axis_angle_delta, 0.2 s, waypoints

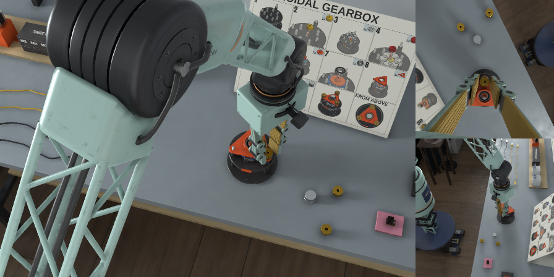R 771 -226 122, 0 0 -100, -79 61 0, 31. Camera 158 -328 1204, 48 19 -86, 29 -96 -6

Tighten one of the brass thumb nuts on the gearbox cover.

rotation: 0.00 0.00 1.00 20.5
